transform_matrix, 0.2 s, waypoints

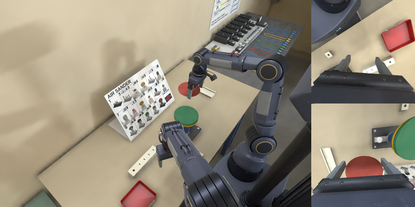R 454 -277 201, 1 0 -100, 1 100 0, 108. L 324 132 149, 0 0 -100, 57 82 0, 75. Base. Camera 89 508 969, 44 -54 -72, -77 -63 -1
right matrix: -1.000 0.014 0.006 0.454 0.014 1.000 -0.002 -0.277 -0.006 -0.002 -1.000 0.201; gripper: 0.108
left matrix: -0.824 0.567 -0.003 0.324 0.567 0.824 -0.002 0.132 0.001 -0.003 -1.000 0.149; gripper: 0.075
base: 0.000 0.000 0.000

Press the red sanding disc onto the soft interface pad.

right matrix: -1.000 0.019 0.000 0.431 0.019 1.000 0.003 -0.235 0.000 0.003 -1.000 0.222; gripper: 0.099
left matrix: -0.824 0.567 -0.002 0.324 0.567 0.824 -0.002 0.132 0.000 -0.002 -1.000 0.149
